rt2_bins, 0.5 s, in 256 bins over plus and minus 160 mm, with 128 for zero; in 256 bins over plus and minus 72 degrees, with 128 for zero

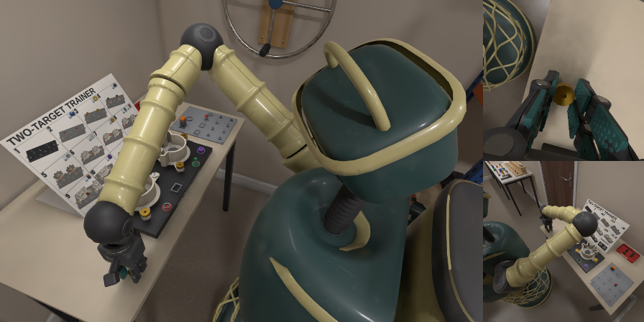R 430 205 41, 0 1 -100, 96 28 0, 24. Base. Camera 101 324 737, 31 -64 -70, -85 -51 9

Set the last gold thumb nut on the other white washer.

0 152 88 179 127 128 175 255 128 128 128
